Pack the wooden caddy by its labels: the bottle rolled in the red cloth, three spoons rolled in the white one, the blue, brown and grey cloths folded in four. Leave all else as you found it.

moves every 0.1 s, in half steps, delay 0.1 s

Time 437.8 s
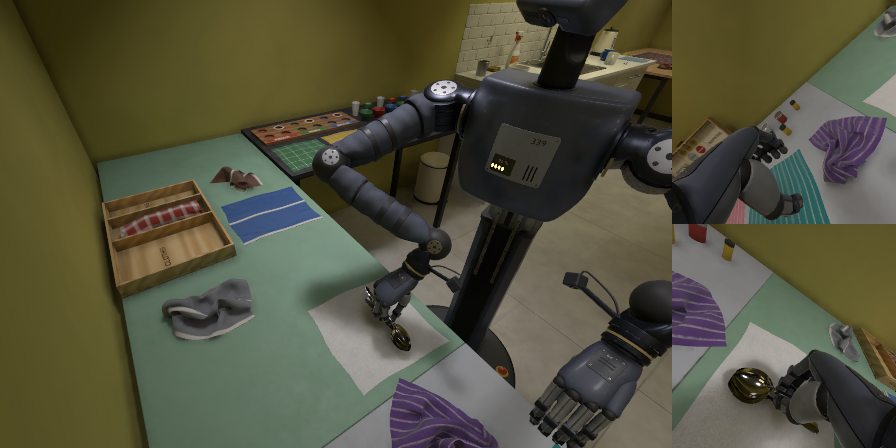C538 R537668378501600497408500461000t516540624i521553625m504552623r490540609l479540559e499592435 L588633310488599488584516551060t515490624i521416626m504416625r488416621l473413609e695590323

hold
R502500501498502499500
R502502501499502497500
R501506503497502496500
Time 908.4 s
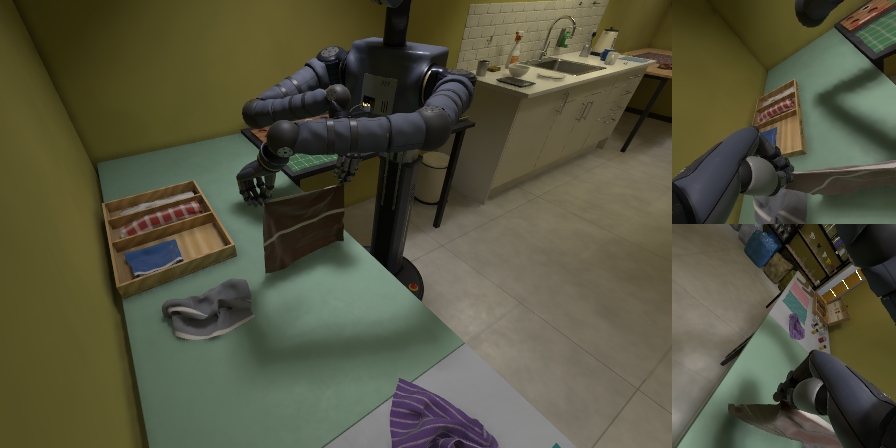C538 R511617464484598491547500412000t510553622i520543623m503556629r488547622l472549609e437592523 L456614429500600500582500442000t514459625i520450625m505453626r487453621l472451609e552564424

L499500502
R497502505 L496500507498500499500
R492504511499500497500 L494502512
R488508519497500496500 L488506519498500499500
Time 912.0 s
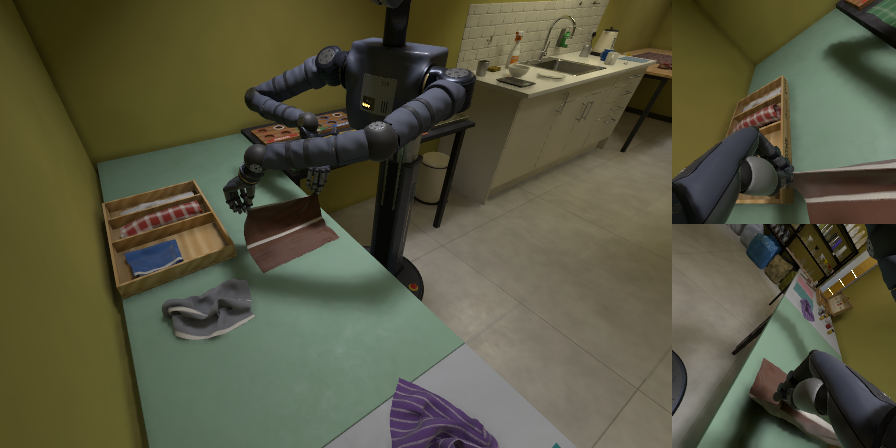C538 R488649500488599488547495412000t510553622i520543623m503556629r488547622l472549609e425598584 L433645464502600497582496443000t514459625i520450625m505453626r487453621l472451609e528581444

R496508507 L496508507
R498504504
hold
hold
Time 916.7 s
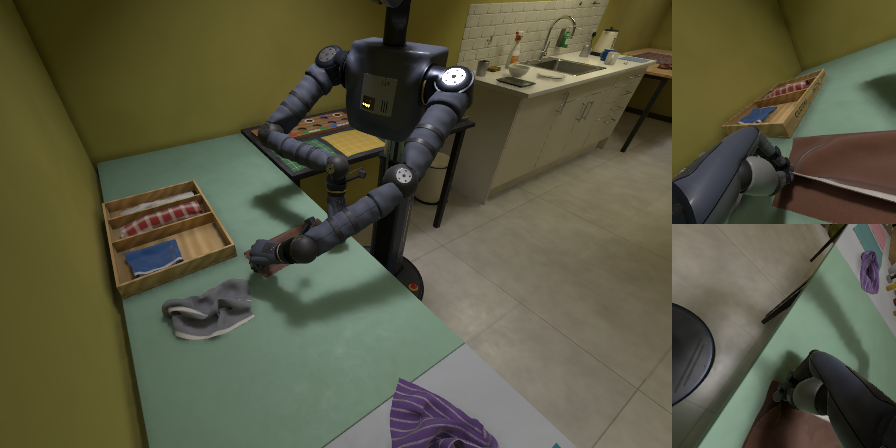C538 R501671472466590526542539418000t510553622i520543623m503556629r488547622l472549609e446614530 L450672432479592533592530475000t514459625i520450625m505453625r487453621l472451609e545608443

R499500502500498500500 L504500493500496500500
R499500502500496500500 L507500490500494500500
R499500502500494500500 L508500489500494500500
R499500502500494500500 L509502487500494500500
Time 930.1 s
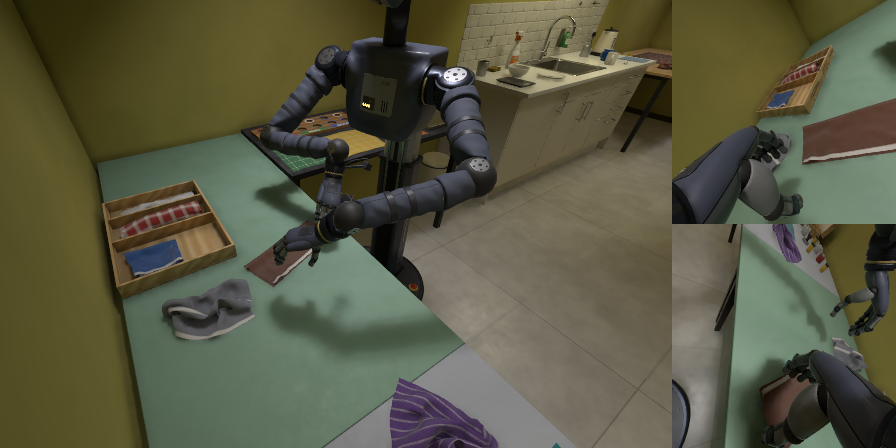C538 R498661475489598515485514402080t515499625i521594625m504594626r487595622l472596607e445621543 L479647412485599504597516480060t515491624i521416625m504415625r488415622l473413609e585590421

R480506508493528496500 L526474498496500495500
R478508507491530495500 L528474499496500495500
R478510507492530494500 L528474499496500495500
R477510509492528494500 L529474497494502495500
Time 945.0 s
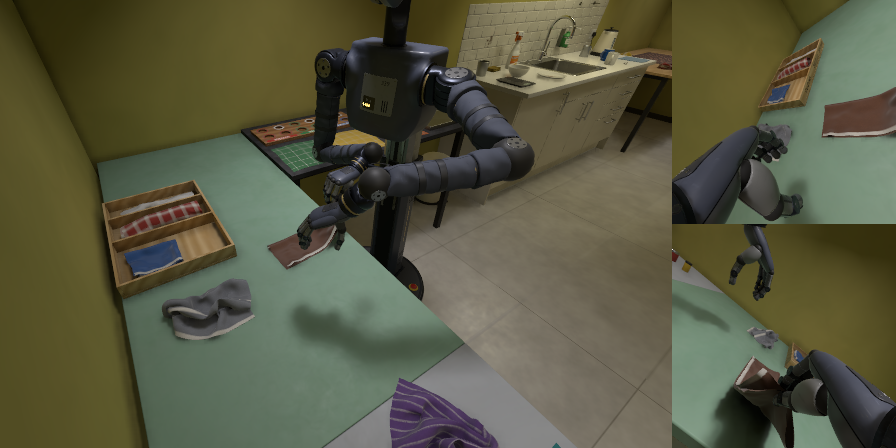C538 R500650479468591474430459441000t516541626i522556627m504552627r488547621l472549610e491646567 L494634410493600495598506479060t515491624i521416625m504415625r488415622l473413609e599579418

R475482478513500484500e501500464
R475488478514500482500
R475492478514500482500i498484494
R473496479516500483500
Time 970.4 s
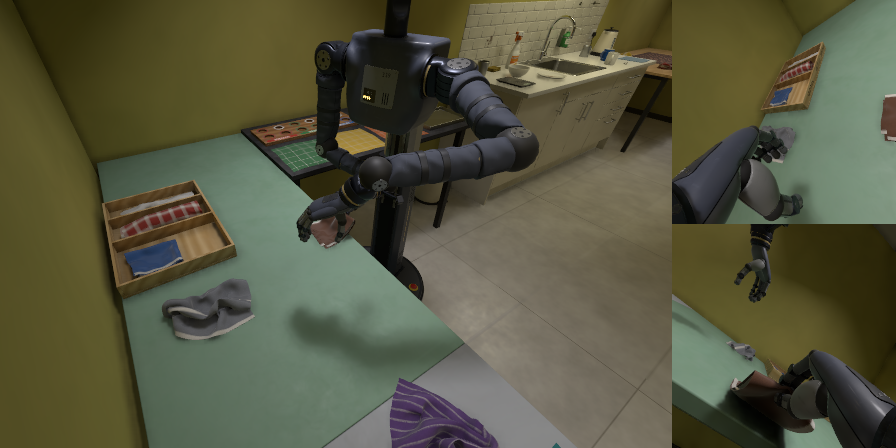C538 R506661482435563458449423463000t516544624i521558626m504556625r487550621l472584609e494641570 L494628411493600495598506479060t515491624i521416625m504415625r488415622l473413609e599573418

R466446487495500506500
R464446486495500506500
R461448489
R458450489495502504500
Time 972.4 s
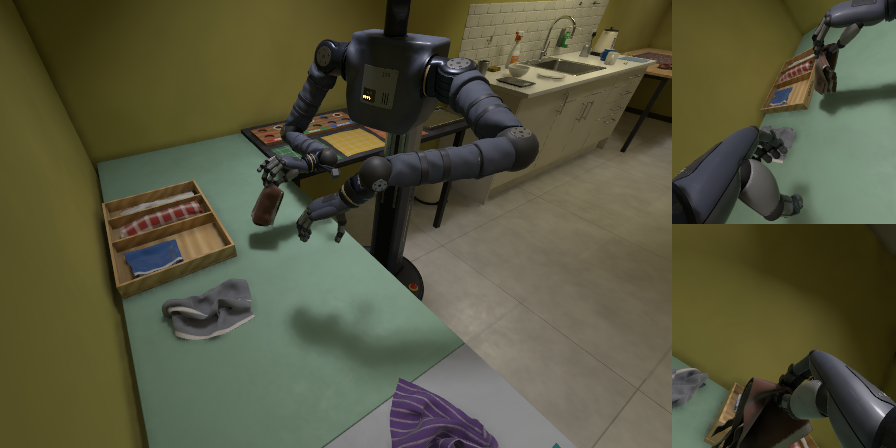C538 R448630473431557455452418469000t516544624i521558626m504556625r487550621l472583609e456628575 L494628410493600495598506479060t515491624i521416625m504415625r488415622l473413609e599573418

R435494491e464476504
R437496492e470478505
R438496490e473478504
R436494489
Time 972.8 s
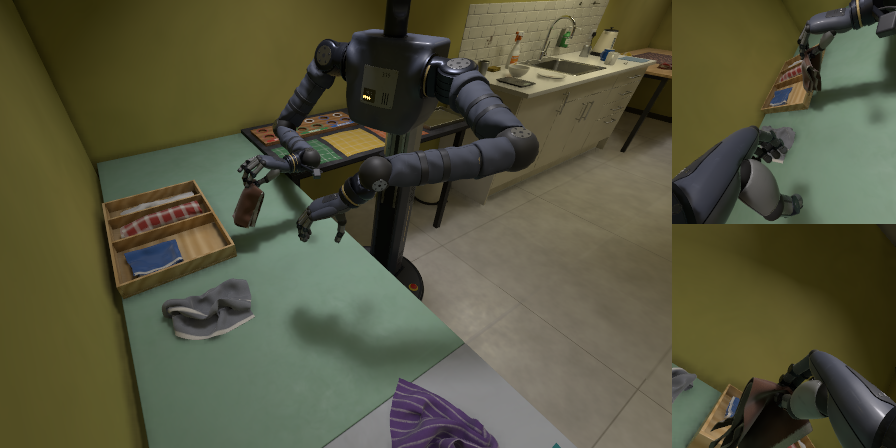C538 R434629470431557456452418469000t516544624i521558626m504556625r487550621l472583609e449623576 L494628410493600495598506479060t515491624i521416625m504415625r488415622l473413609e599573418

R437496487
R438498485
R438496485
R439496484
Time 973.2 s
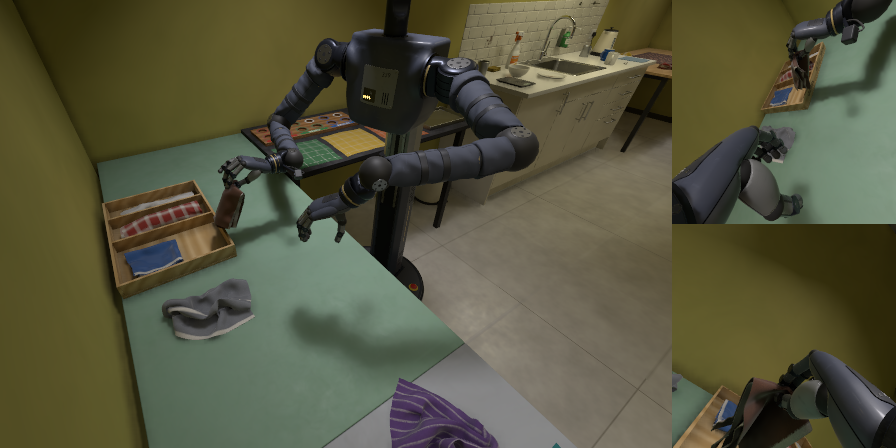C538 R419629467431557456452418469000t516544624i521558626m504556625r487550621l472583609e444619576 L494628410493600495598506479060t515491624i521416625m504415625r488415622l473413609e599573418

R440498480e481482485
R442500477e481484481
R443498475
R445498471
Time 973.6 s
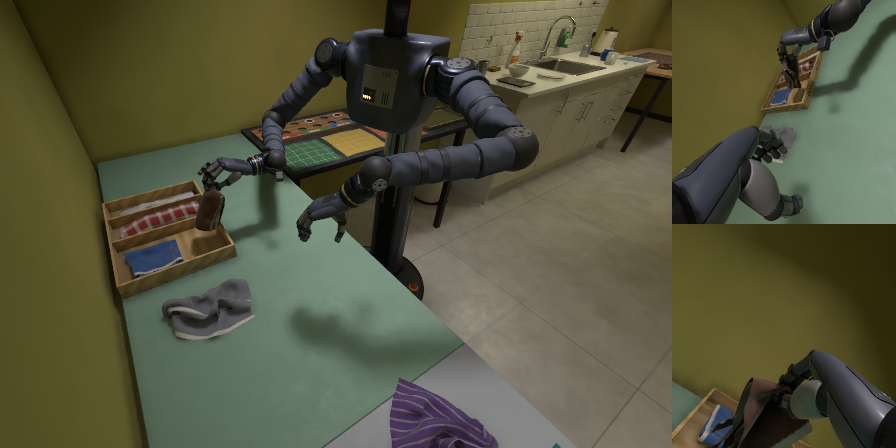C538 R406628463431557456452418469000t516544624i521558626m504556625r487550621l472583609e440616572 L494628411493600495598506479060t515491624i521416625m504415625r488415622l473413609e599573418

R442498468
R442502465
R442502465e490486463
R440502464e489484460
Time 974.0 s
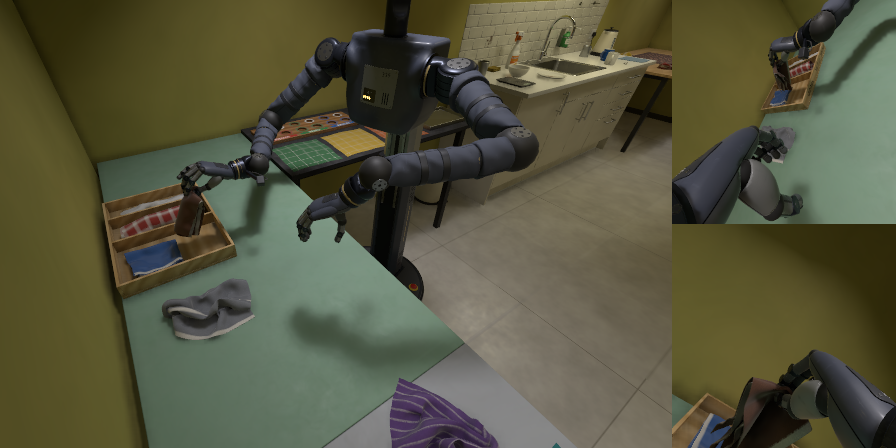C538 R393628455431557456452418469000t516544624i521558626m504556625r487550621l472583609e439614564 L494628411493600495598506479060t515491624i521416625m504415625r488415622l473413609e599573418

R442504465
R445506467
R450506470
R458508473
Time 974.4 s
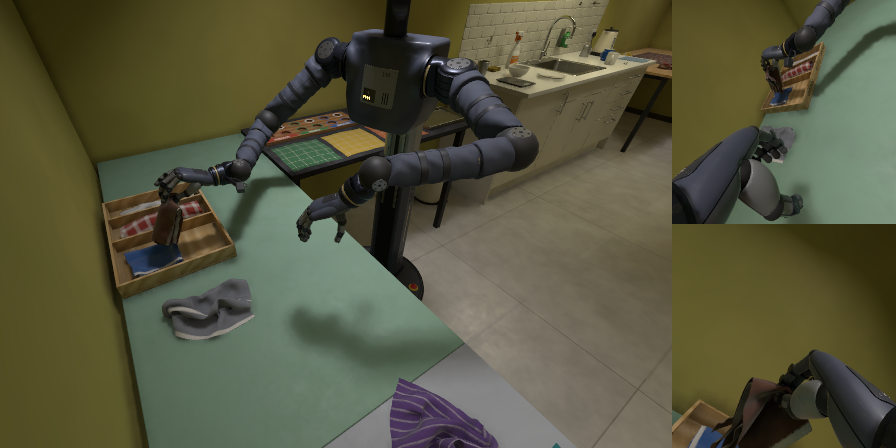C538 R379630446431557455452418469000t516544624i521558626m504556625r487550621l472583609e438612555 L494628410493600495598506479060t515491624i521416625m504415625r488415622l473413609e599573418

R466518478
R475528483
R483530489
R489526494
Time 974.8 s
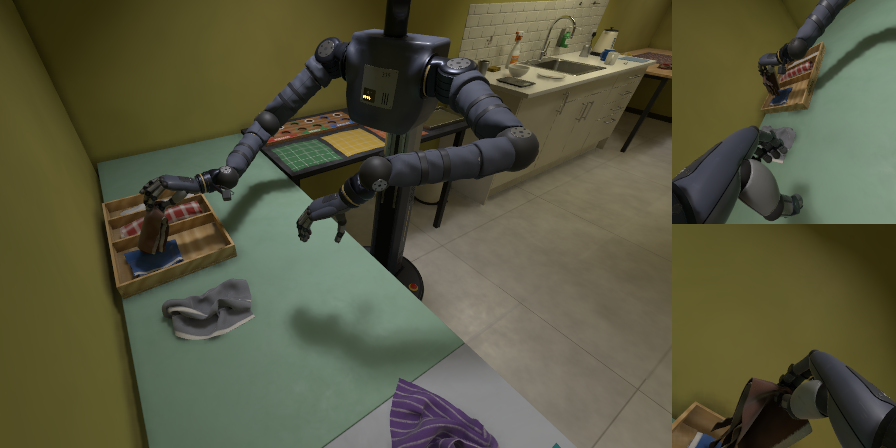C538 R372635442431557455452418469000t516544624i521558626m504556625r487550621l472583609e440611548 L494628410493600495598506479060t515491624i521416625m504415625r488415622l473413609e599573418

R496518498
hold
hold
hold
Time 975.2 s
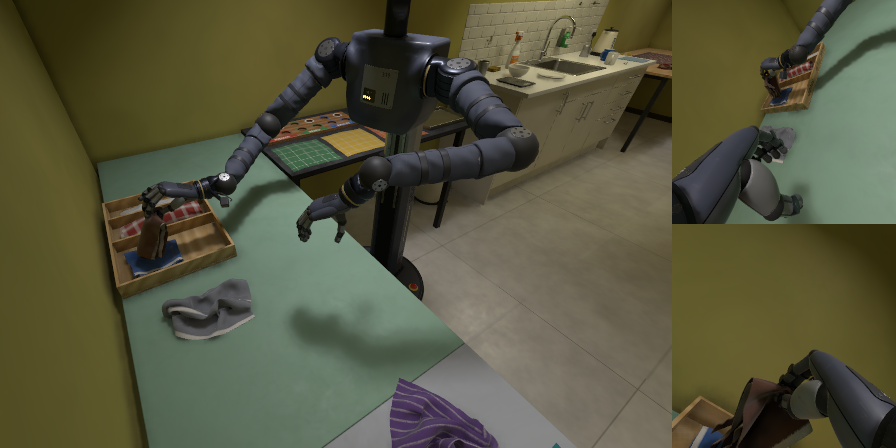C538 R372637442431557455452418469000t516544624i521558626m504556625r487550621l472583609e440611546 L494628410493600495598506479060t515491624i521416625m504415625r488415622l473413609e599573418

hold
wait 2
R500498500502500496500
R500496500504500493500
R500492500508500489500
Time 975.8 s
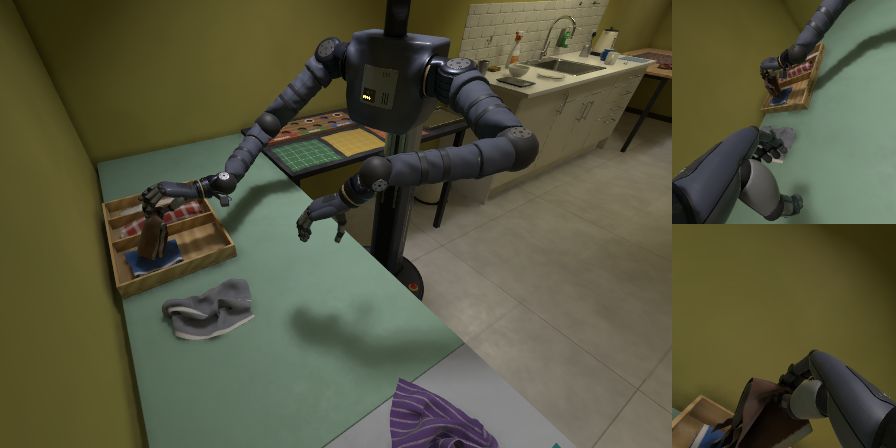C538 R372637442433560456450420468000t516544624i521558626m504556625r487550621l472583609e440611547 L494628410493600495598506479060t515491624i521416625m504415625r488415622l473413609e599573418

R500492500510500485500
R500490500510500485500
R500492500511500483500e483482502
R503494499511500483500e484478501
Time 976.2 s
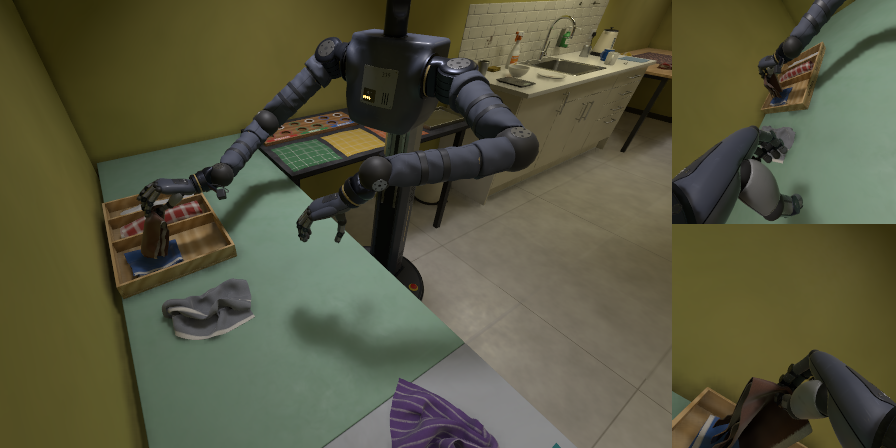C538 R372636442441571462441429462000t516544624i521558626m504556625r487550621l472583609e437608548 L494628411493600495598506479060t515491624i521416625m504415625r488415622l473413609e599573418

R502494501511500483500
R500494500511500483500
R500496500511500483500
R502496501510500485500
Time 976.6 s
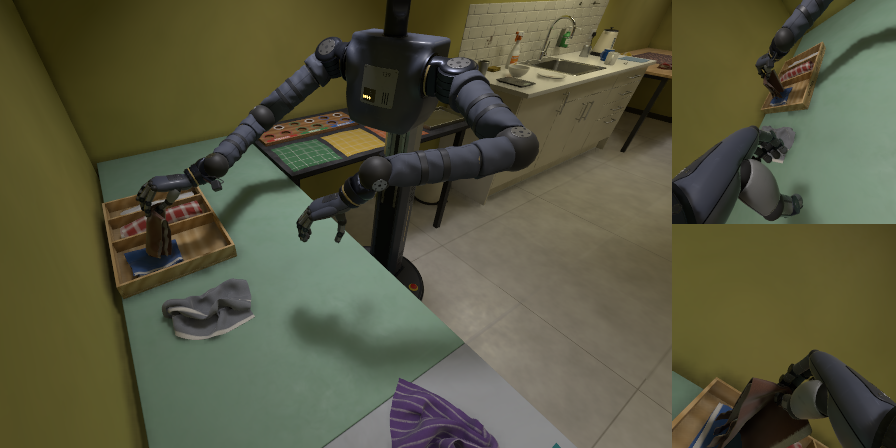C538 R373635442450581468432441456000t516544624i521558626m504556625r487550621l472583609e435604547 L494628410493600495598506479060t515491624i521416625m504415625r488415622l473413609e599572418

R502498501510500485500
R500498500511500483500
R500498500511502483500
R500498500511500483500
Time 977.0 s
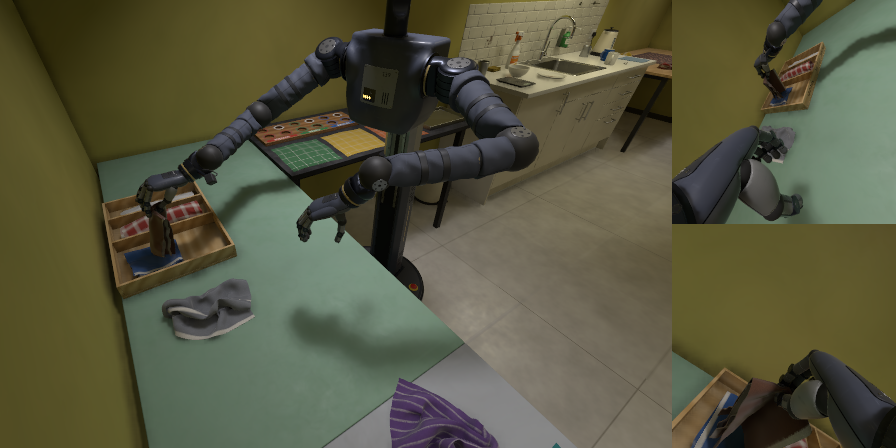C538 R373635443460588475426453452000t516544624i521558626m504556625r487550621l472583609e433600545 L494628411493600495598506479060t515491624i521416625m504415625r488415622l473413609e599572418

R500498500511500483500
R500498500510500485500
R502500501510500485500
R500500500508500484500
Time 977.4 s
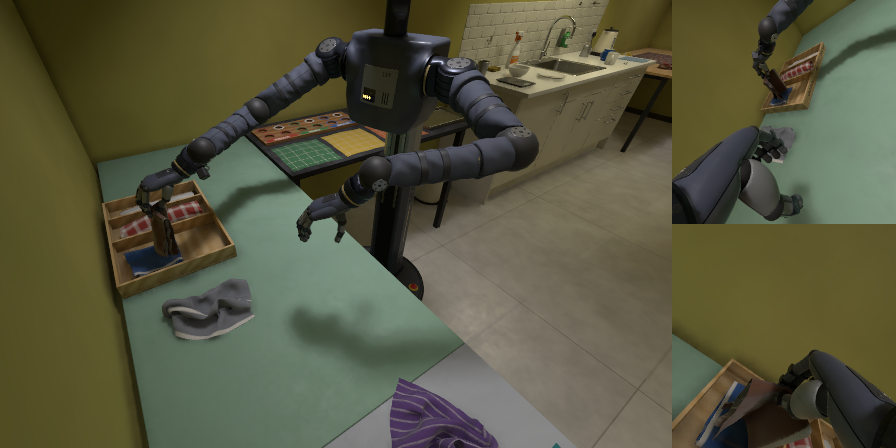C538 R374636443472594482421467449000t516544624i521558626m504556625r487550621l472583609e432597542 L494628410493600495598506479060t515491624i521416625m504415625r488415622l473413609e599572418

R500500500507500486500
R499500502506500492500
R501500503505500494500
hold
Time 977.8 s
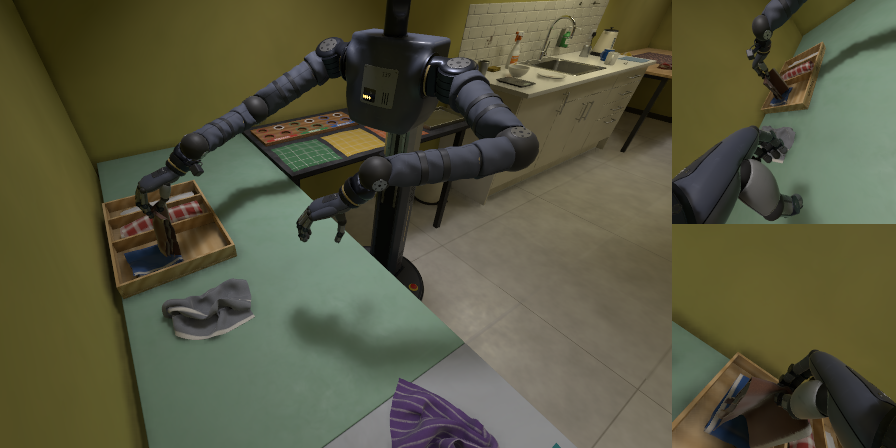C538 R374636444479597487419476447000t516544624i521558626m504556625r487550621l472583609e432594539 L494628410493600495598506479060t515491624i521416625m504415625r488415622l473413609e599572418

hold
hold
hold
hold
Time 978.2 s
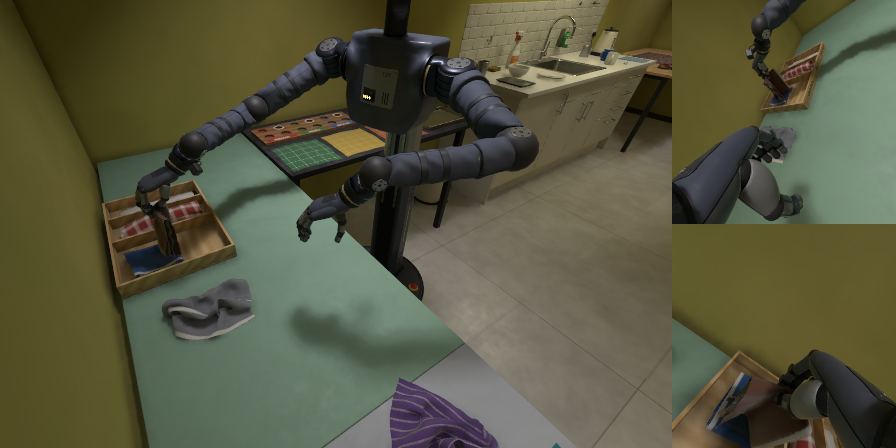C538 R374636444480597487418476447000t516544624i521558626m504556625r487550621l472583609e432594539 L494628410493600495598506479060t515491624i521416625m504415625r488415622l473413609e599572418

hold
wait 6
R504498502502500496500
R509498505504500493500
R515496510506500488500
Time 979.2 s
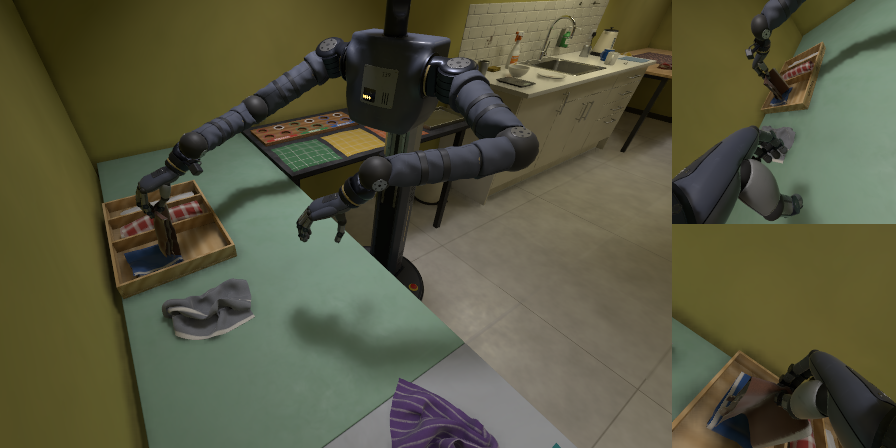C538 R375636444482598489418479447000t516544624i521558626m504556625r487550621l472583609e431594539 L494628410493600495598506479060t515491624i521416625m504415625r488415622l473413609e599572418

R518496514510500485500
R519496512510500485500
R519498512511500483500
R519498512511500483500
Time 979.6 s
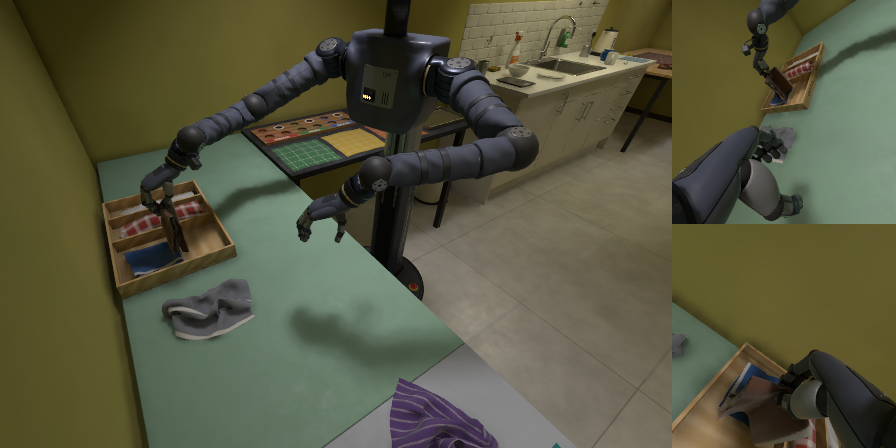C538 R379636447492600495416491446000t516544624i521558626m504556625r487550621l472583609e431592539 L494628411493600495598506479060t515491624i521416625m504415625r488415622l473413609e599572418

R519498512510500485500
R519498512510500485500
R517500511511500483500
R517500511511500483500
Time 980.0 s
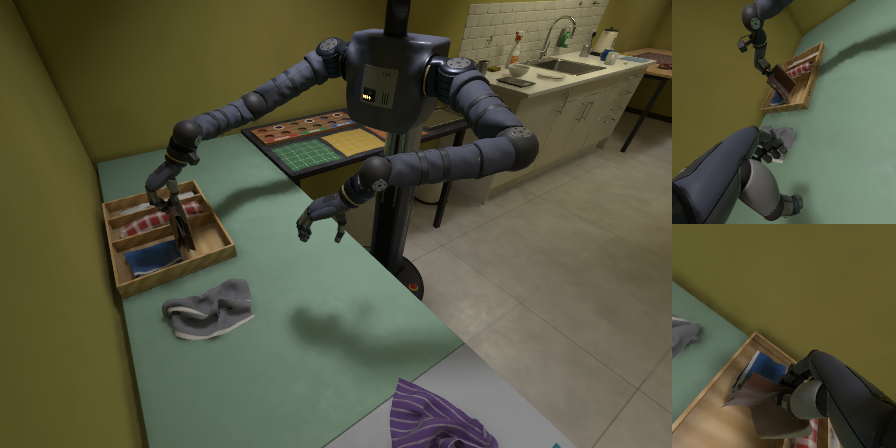C538 R384635450504600503416505446000t516544624i521558626m504556625r487550621l472583609e431590537 L494628410493600495598506479060t515491624i521416625m504415625r488415622l473413609e599572418

R518500509511500483500
R517500511510500485500
R517500511510500485500
R515500510508500484500
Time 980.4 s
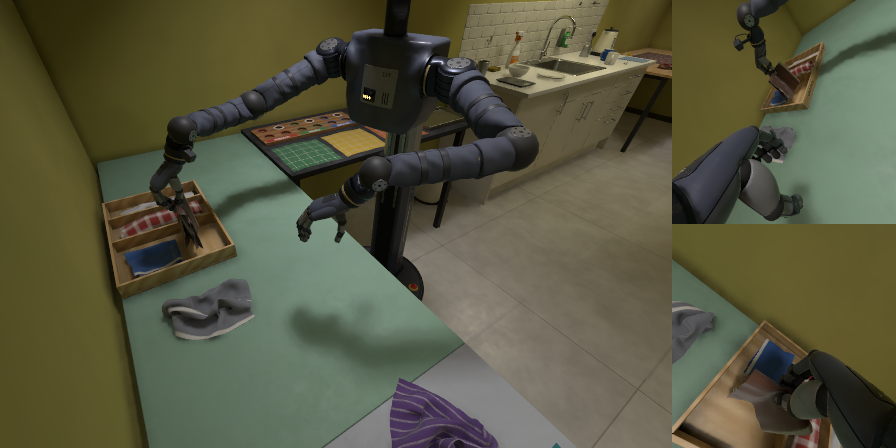C538 R388636452516598511418520447000t516544624i521558626m504556625r487550621l472583609e431589534 L494628410493600495598506479060t515491624i521416625m504415625r488415622l473413609e599572418

R511500508507500486500
R509500505507500490500
R505500503505500494500
hold
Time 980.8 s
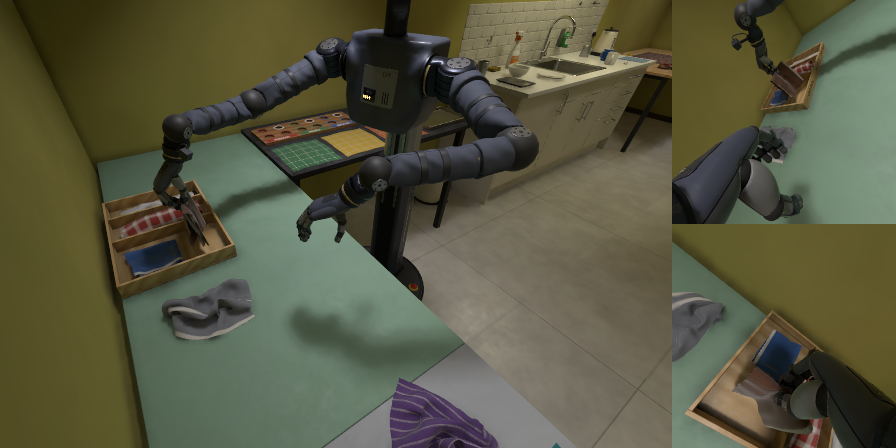C538 R391636454526595516420531448000t516544624i521558626m504556625r487550621l472583609e432587532 L494628410493600495598506479060t515491624i521416625m504415625r488415622l473413609e599572418

R501500503
hold
hold
hold
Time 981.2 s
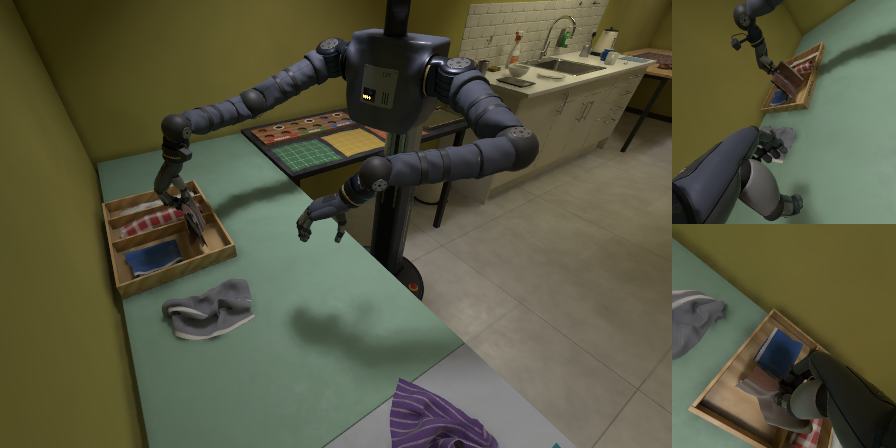C538 R391636454526595517420531448000t516544624i521558626m504556625r487550621l472583609e432587532 L494628411493600495598506479060t515491624i521416625m504415625r488415622l473413609e599572418

R500502500 L500502500
R500514500e495508504 L500512500e500514500
R500528500e495524504 L500528500e500530500
R500534500e499536502 L500536500e500536500
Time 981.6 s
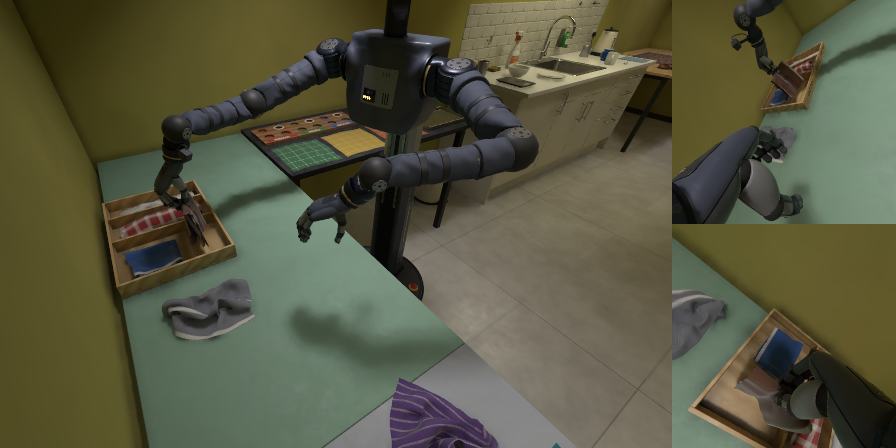C538 R391638454526595517420531449000t516544624i521558626m504556625r487550621l472583609e431590532 L494630411493600495598506479060t515491624i521416625m504415625r488415622l473413609e599576418

R498528499e500530500 L500530500e500530500
R500516500e500518500 L500516500e500518500
Re501506498
hold
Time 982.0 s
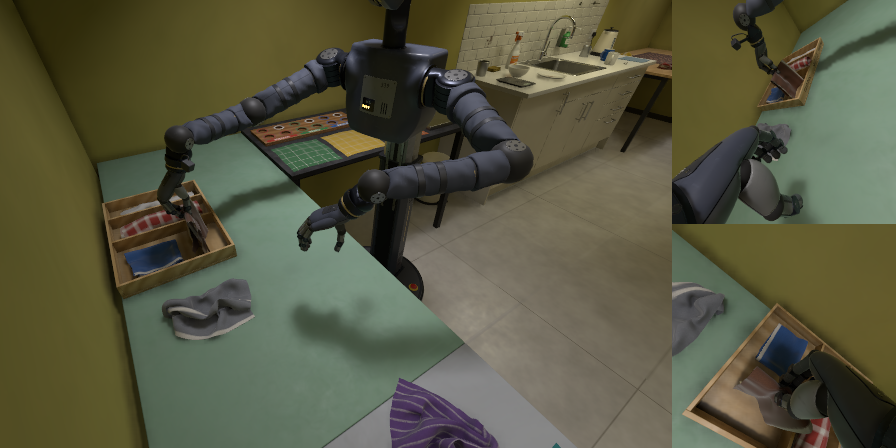C538 R391643454526595517420531448000t516544624i521558626m504556625r487550621l472583609e431594532 L494635410493600495598506479060t515491624i521416625m504415625r488415622l473413609e599580418

hold
hold
hold
hold
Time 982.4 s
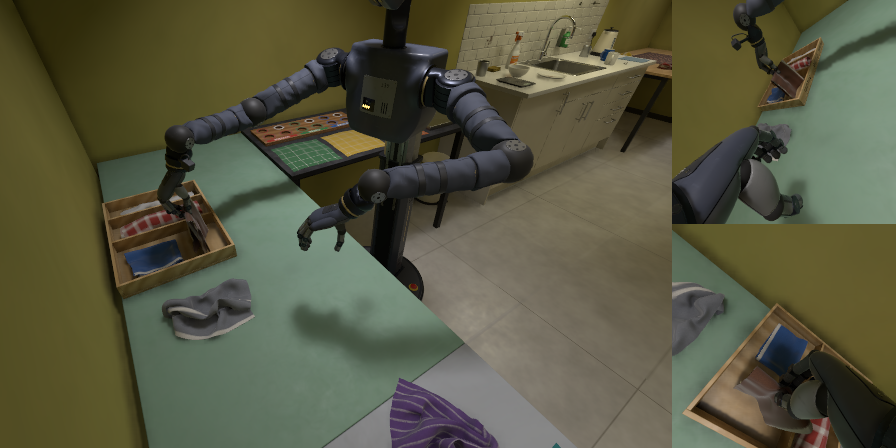C538 R391643454526595517420531448000t516544624i521558626m504556625r487550621l472583609e431594532 L494635410493600495598506479060t515491624i521416625m504415625r488415622l473413609e599580418

R498504499
R496508498
R494510495501500498500
R492512494
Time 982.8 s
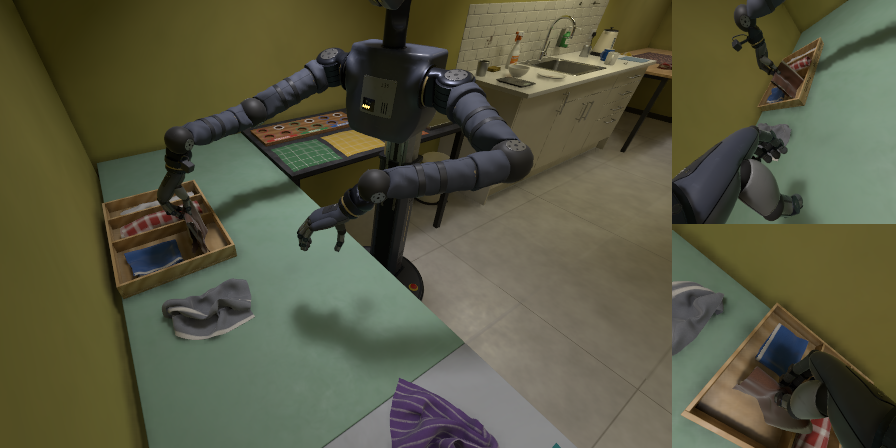C538 R390644454526595517420531449000t516544624i521558626m504556625r487550621l472583609e432594530 L494635410493600495598506479060t515491624i521416625m504415625r488415622l473413609e599580418

R490514493
R489516494
R490514493500500500500
R489514494
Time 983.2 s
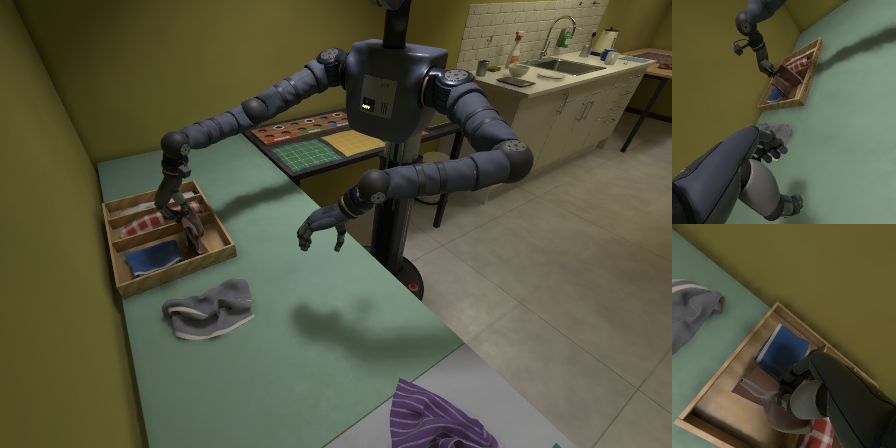C538 R388648452527595517420532449000t516544624i521558626m504556625r487550621l472583609e434592526 L494635410493600495598506479060t515491624i521416625m504415625r488415622l473413609e599580418

R490514493
R490514493499500502500
R491512495
R493510496499500502500
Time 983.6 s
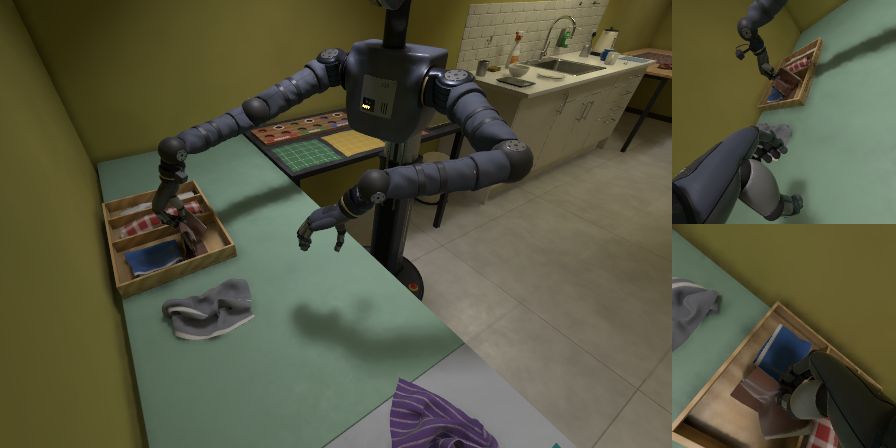C538 R385651451527595517420532448000t516544624i521558626m504556625r487550621l472583609e436591522 L494635410493600495598506479060t515491624i521416625m504415625r488415622l473413609e599580418

R493508496
R496506495
hold
hold
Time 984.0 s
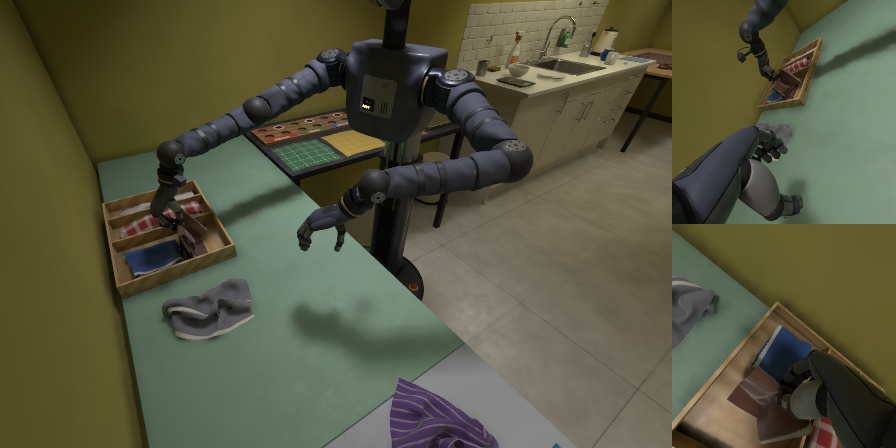C538 R385652450526595517420531449000t516544624i521558626m504556625r487550621l472583609e438589520 L494635410493600495598506479060t515491624i521416625m504415625r488415622l473413609e599580418

hold
hold
hold
R496502498499500502500
R493506496497500505500
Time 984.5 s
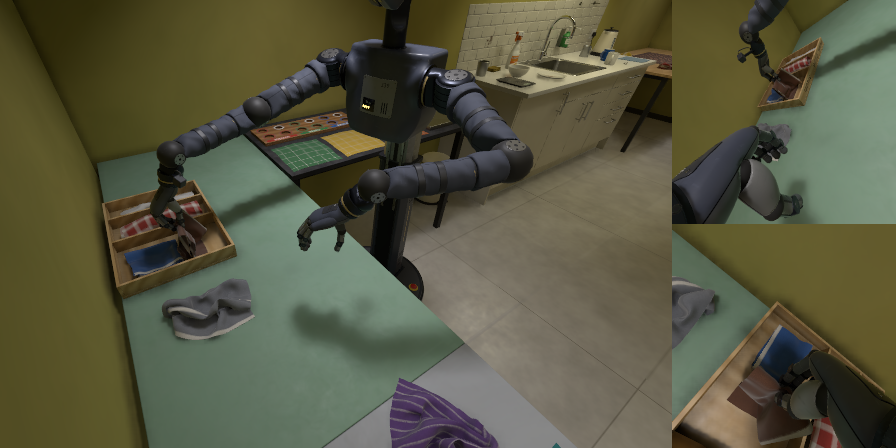C538 R384652450526595517420531448000t516544624i521558626m504556625r487550621l472583609e438589519 L494635410493600495598506479060t515491624i521416625m504415625r488415622l473413609e599580418

R491508495496500507500
R488510496494500508500
R488512494493500510500
R488512494493500510500
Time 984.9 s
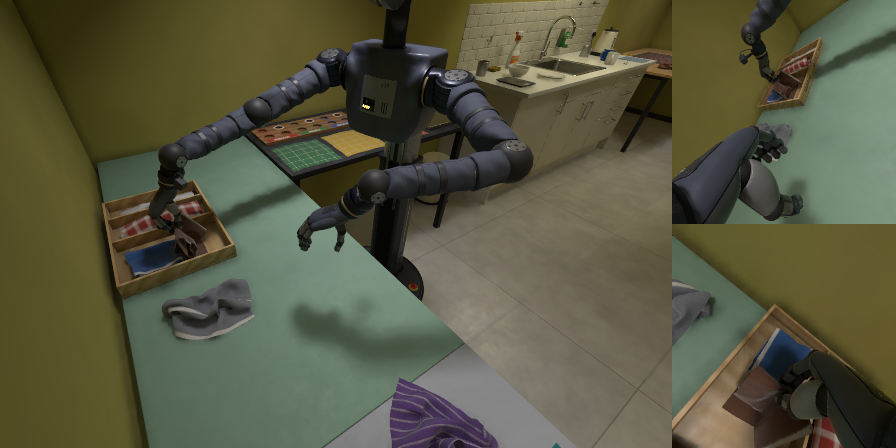C538 R382655449521597513418524447000t516544624i521558626m504556625r487550621l472583609e438592521 L494635410493600495598506479060t515491624i521416625m504415625r488415622l473413609e599580418

R490512493494500508500
R489514494495500509500
R489514494494500511500
R489514494492500511500
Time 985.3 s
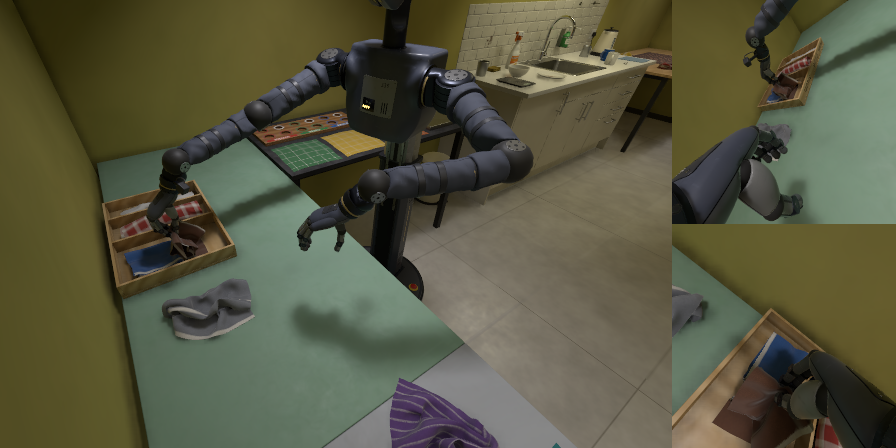C538 R379658447513599508417515446000t516544624i521558626m504556625r487550621l472583609e438594522 L494635410493600495598506479060t515491624i521416625m504415625r488415622l473413609e599580418

R488514494492500511500
R490516493493500510500
R492514494494500511500
R492516494494500511500
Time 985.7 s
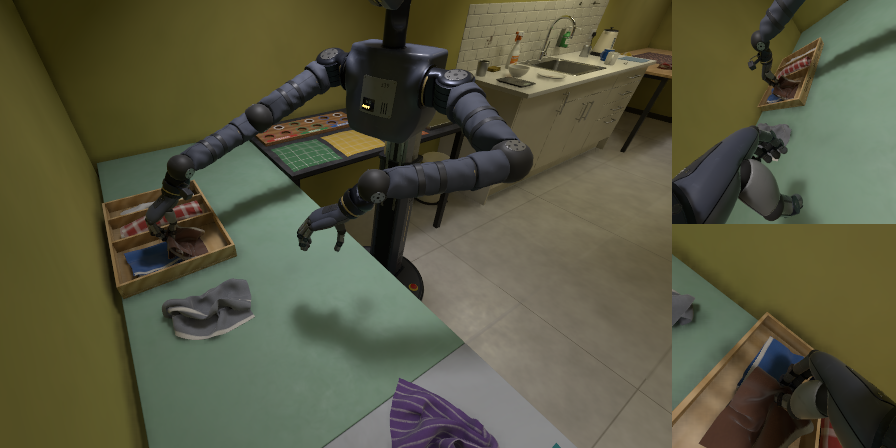C538 R376661445506600503416507446000t516544624i521558626m504556625r487550621l472583609e438597523 L494635410493600495598506479060t515491624i521416625m504415625r488415622l473413609e599580418

R491516495493500510500
R491516495493500510500
R493514496493500510500
R496514495495500509500
